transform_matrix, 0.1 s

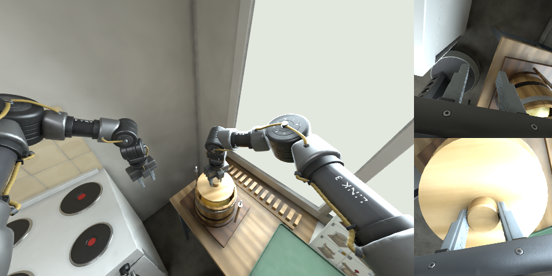R 555 4 252, 0 -1 -100, 55 -83 0, 43. L 497 325 296, 0 0 -100, 79 -62 0, 42. Base. Camera 137 10 863, 78 7 -62, 9 -100 0
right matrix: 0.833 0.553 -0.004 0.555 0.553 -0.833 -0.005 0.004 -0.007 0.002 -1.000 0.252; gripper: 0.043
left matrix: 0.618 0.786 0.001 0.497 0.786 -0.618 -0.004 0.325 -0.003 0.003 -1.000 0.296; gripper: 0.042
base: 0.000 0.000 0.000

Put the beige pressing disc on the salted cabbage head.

right matrix: 0.817 0.576 -0.004 0.555 0.576 -0.817 -0.005 0.002 -0.006 0.002 -1.000 0.232; gripper: 0.033
left matrix: 0.618 0.786 0.001 0.497 0.786 -0.618 -0.003 0.324 -0.002 0.003 -1.000 0.296
